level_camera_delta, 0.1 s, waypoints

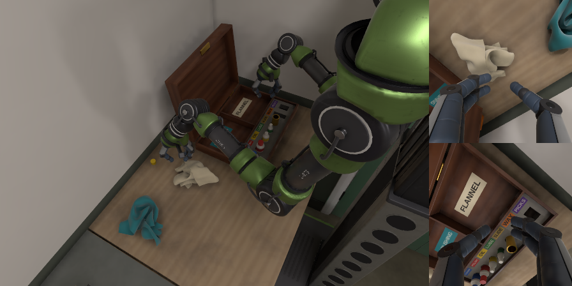R 183 863 923, 1 100 0, 98 0 18, 34, tips 0 -26 145, 12 25 146, -12 25 147. L -160 867 611, -4 100 3, -96 -3 -27, 32, tips 0 25 145, 12 -24 146, -12 -24 147. Base. Camera 983, -3 79 61, 100 3 0

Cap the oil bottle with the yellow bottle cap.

R500500500500500500501t500501500i500500500m500501500 L424518530502478501501t500501500i500500500m500500500 B500500500
